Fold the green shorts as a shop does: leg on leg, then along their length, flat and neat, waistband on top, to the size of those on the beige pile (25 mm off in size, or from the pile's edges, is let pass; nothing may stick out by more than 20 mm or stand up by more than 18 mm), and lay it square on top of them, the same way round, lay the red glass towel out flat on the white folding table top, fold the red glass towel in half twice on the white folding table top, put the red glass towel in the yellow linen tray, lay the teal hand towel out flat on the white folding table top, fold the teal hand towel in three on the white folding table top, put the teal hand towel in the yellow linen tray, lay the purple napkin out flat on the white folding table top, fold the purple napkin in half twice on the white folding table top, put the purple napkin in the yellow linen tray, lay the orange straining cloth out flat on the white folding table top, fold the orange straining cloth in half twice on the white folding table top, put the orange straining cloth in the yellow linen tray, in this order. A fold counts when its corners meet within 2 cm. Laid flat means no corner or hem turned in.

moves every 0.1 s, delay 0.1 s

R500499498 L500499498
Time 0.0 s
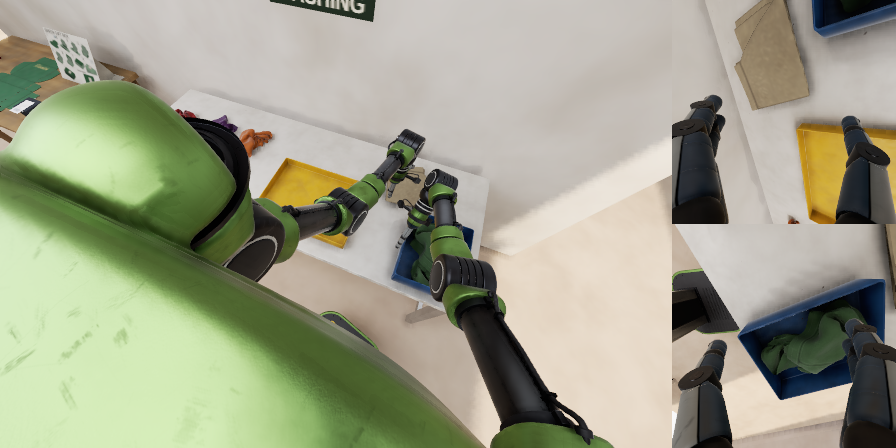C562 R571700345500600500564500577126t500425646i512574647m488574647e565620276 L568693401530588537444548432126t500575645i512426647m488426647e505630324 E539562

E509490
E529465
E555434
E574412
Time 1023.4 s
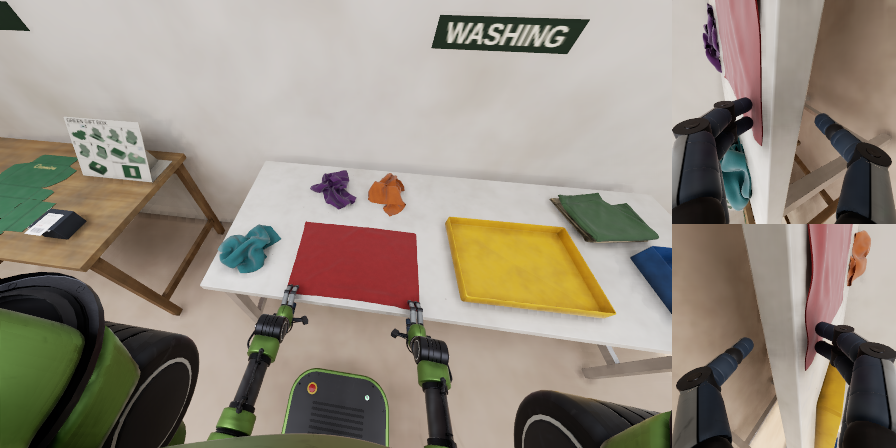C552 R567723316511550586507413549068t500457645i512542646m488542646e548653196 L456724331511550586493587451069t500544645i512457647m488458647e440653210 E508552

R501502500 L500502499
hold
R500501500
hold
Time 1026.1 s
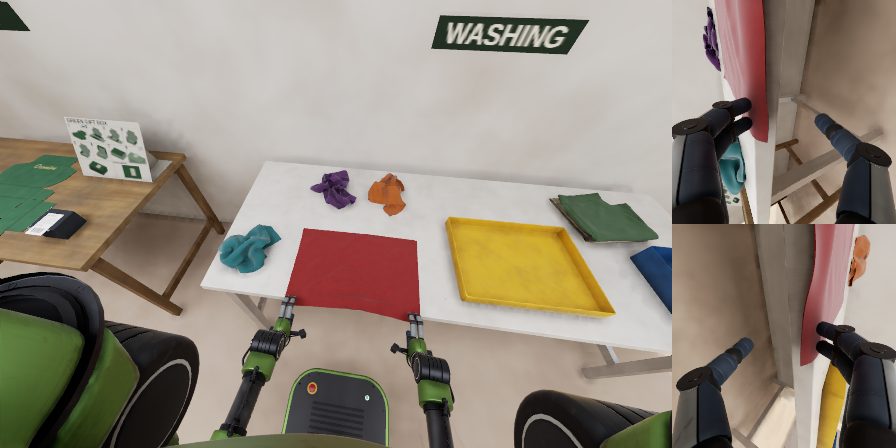C552 R565725306511549586506413549069t500457645i512543646m488544647e546648188 L455724320511550586494587451070t500544645i512457646m488457646e438648202 E508552

hold
Ri500494500
Rm500491500
hold
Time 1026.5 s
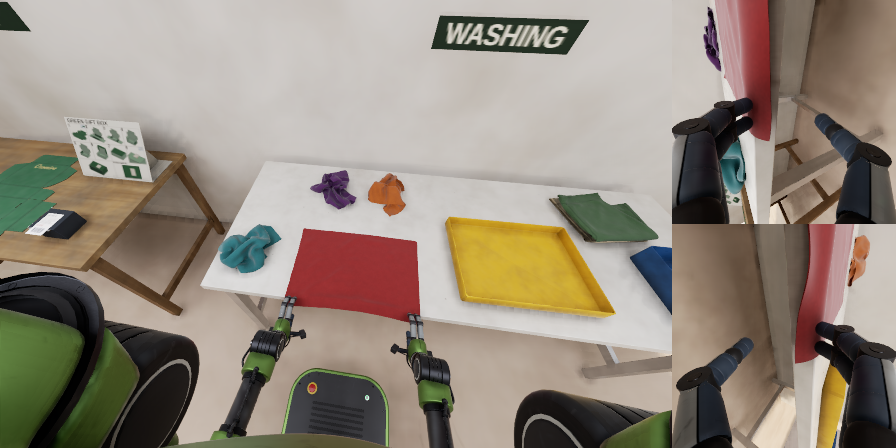C552 R565725306511549587506413549068t500457645i512542646m488542646e546648188 L455724320511549586494587451069t500544645i512458647m488458647e438648202 E508552

Rm500492500 Li500505500
Rt500501500i500496500m500494500 Lt500498500m500504500
R500502501t500504500m500495500 L500501501t500496500i500504500
R500500501t500503500i500497500m500499500 L500499501t500498500i500503500m500500499
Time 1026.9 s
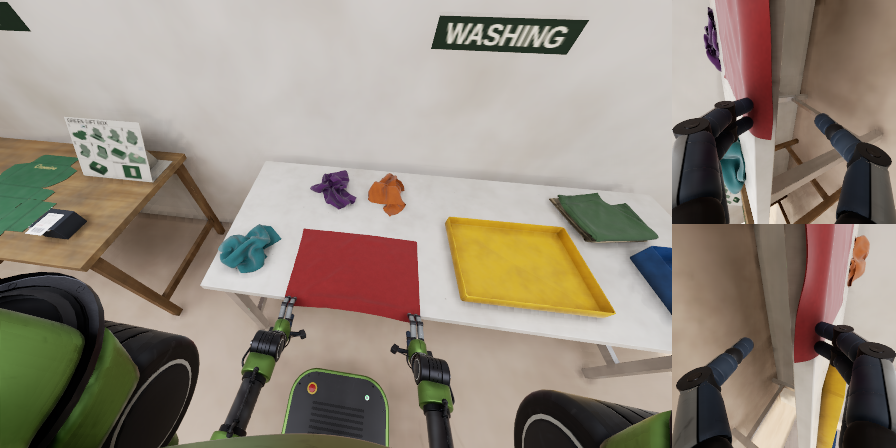C552 R565725306511549587506413549068t500457645i512542647m488541646e546648188 L455724320511549586494587451068t500543645i512459647m488458647e438648202 E508552

R500498502t500505500i500495500 L500497502t500495500i500505500
R500496503t500505500i500492500m500500501 L500495503t500495500i500508500
R501494504499501501500t500505500i500489500 L500493504499501500500t500495500i500505500m500499500
R501493504t500508500i500492500 L500493504t500492500i500507500
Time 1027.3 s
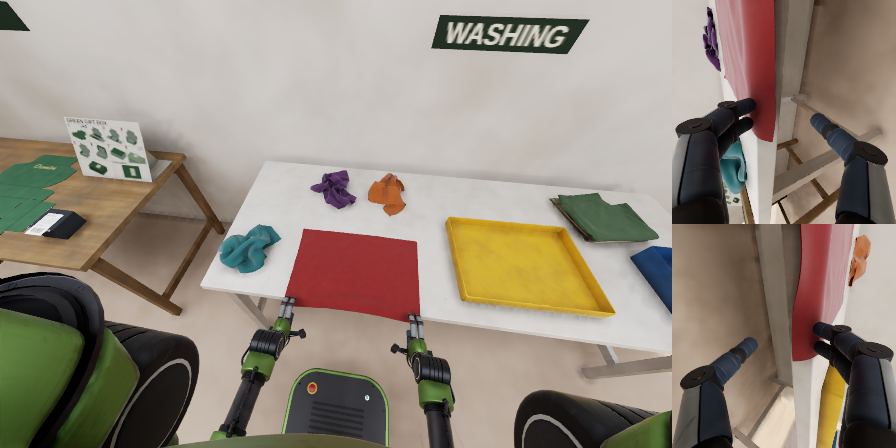C552 R565724306511550586506413549060t500462645i512538647m488541647e546648188 L455723320511550586494587450060t500538646i512463647m488458646e438648202 E508552

R501494504t500507500i500492500 L500494503499500500500t500495500i500503500m500501501
R500494504499500500500t500504499i500499499m500495499 L500494503t500496499i500503499m500505500
R500494504t500502500i500498500m500498499 L500494504t500498500i500502500m500503500
R500493504t500508500i500491500m500490499 L500494504t500490500i500510500m500510500
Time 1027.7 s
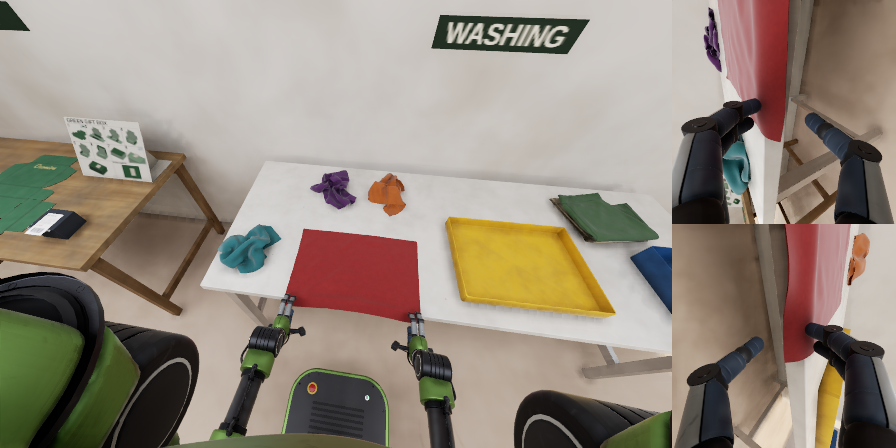C552 R565721307511551586507414550049t500469645i512531646m488540647e546648188 L455721321511551585493586449051t500532645i512468646m488460646e439648202 E508552

R501494503t500511500i500489500m500488500 L500494504t500489500i500511500m500512500
R501494503t500511500i500488500m500488500 L501494503t500488500i500512500m500512500
R501494504t500512500i500488500m500488500 L501493503t500488500i500512500m500512500
R500493504t500504500i500496500m500495500 L501493504t500496500i500504500m500505500
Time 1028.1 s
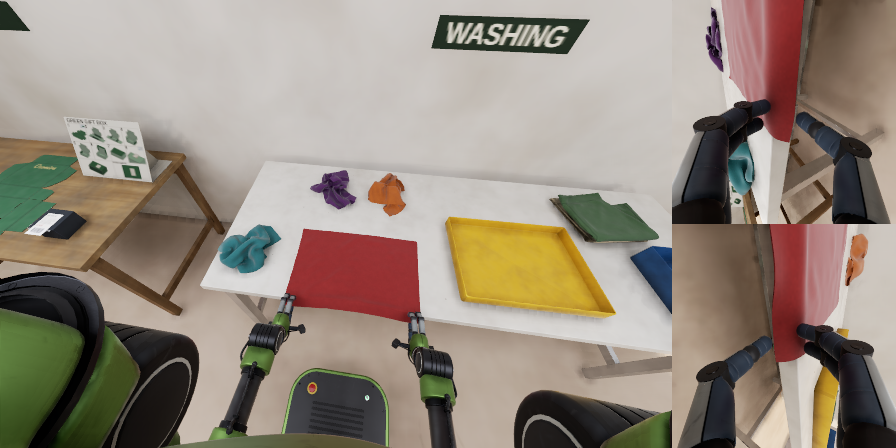C552 R566719308511551585507414550028t500479645i512521646m488528646e547648188 L455719322511551585493586449029t500521645i512478646m488471647e439648202 E508552

R500494503t500504500i500495500m500496500 L500494503t500495500i500505500m500505500
R500496502t500505500i500495500m500496500 L500496503t500495500i500505500m500505500
Lt500495500
R500499501i500495500m500496500 Lt500495500i500505500m500505500
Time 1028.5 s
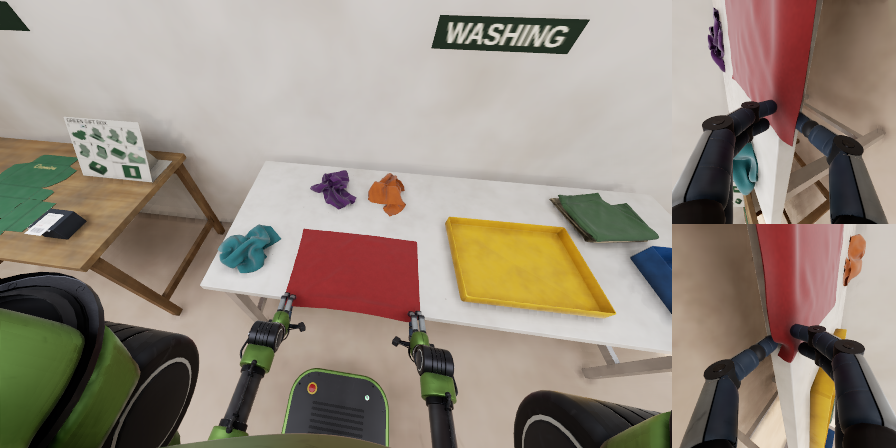C552 R566717309511551585507414550015t500486645i512514647m488522646e547649189 L455717323511551585493586449015t500514645i512485647m488478647e439649203 E508552

Rt500505500i500495500m500496500 L500499500t500495500i500505500m500505500
Rt500505500i500495500m500496500 Lt500495500i500505500m500505500
Rt500505500i500495500m500496500 Lt500495500i500505500m500505500
Rt500505500i500494500m500496500 Lt500495500i500505500m500505500
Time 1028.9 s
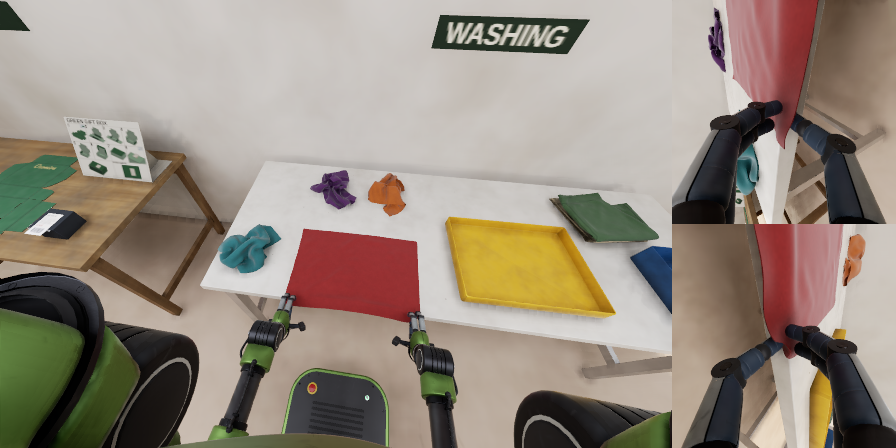C552 R566717309511551585507414550006t500491646i512510647m488518646e547649189 L455717324511551585493586449004t500508646i512490647m488483647e439649203 E508552

Rt500505500i500493499m500496500 Lt500495500i500506500m500505500
Rt500506500i500492499m500496500 Lt500494499i500507499m500505500
Rt500506499i500497498m500495500 Lt500494499i500503499m500506500
Rt500502499m500495500 Lt500497498
Rm500494500 Lt500497498m500507499
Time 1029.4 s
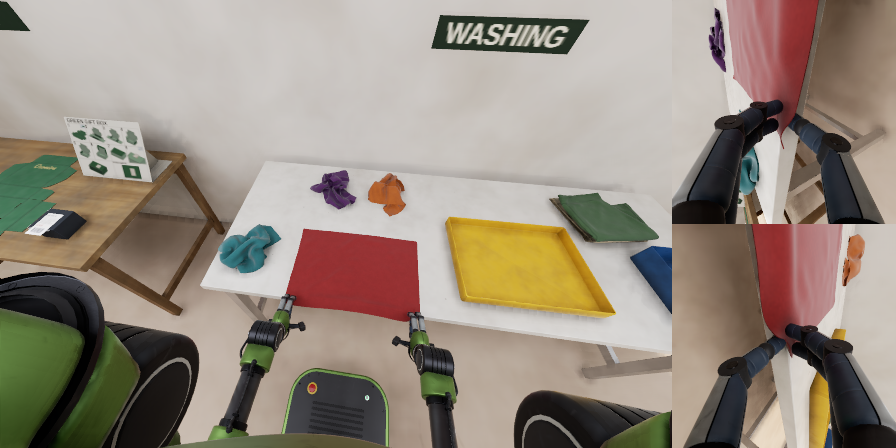C552 R566717309511551586507414550002t500494647i512510649m488515647e547649189 L455716324511551585494586450001t500507647i512490649m488488647e439649203 E508552

Rm500493499 Lm500507499
Rm500493499 Lm500507499
Ri500497499m500492499 Lm500507499
Lt500493497i500506498m500504498
Rt500508496i500493497m500494497 Lt500488495i500510496m500508496
Rt500513494i500489496m500491496 Lt500483492i500514494m500511494
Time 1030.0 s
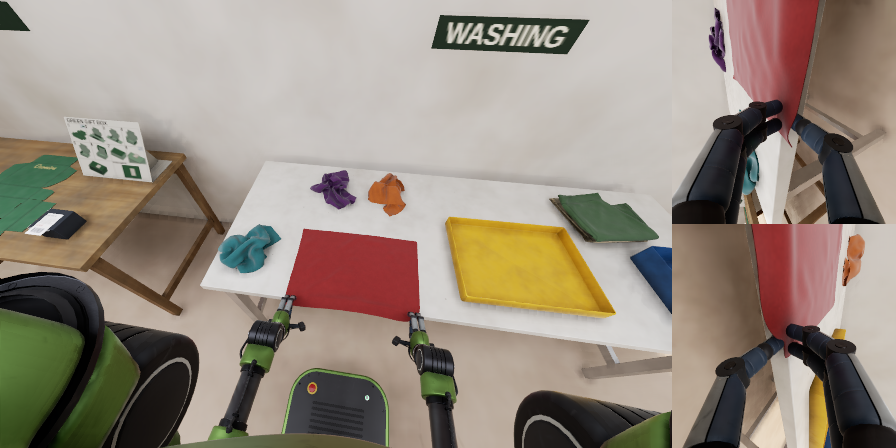C552 R566717309511550586507414550002t500492647i512511648m488511648e547649189 L455716324511551585493586450001t500509647i512490648m488491648e439649203 E508552

Rt500517491i500486494m500488494 Lt500483492m500513495
Rt500516492 Lm500512495
hold
hold
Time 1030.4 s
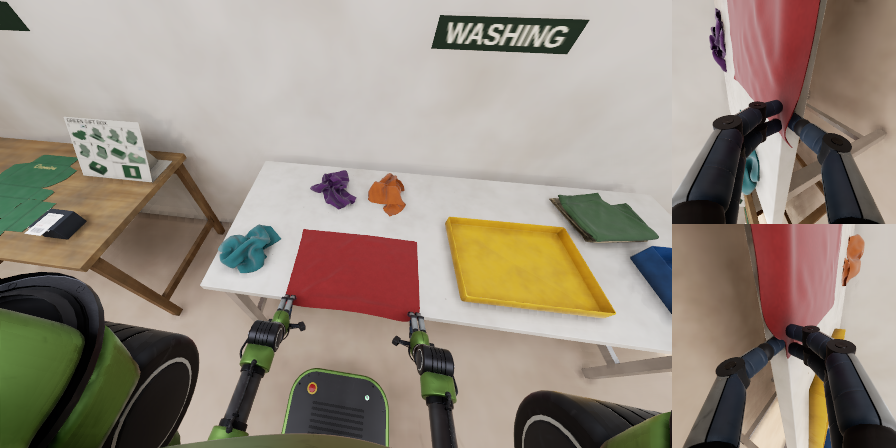C552 R566717309511550586507414550000t500493646i512510648m488511647e547649189 L455716324511551586494586450000t500507647i512490648m488492647e439649203 E508552

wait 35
R501496500 L500499499
R501490501 L501494500498500500500
R502483504498500501500 L501488502497500501500
R502478507496499501500 L502482505496500501500
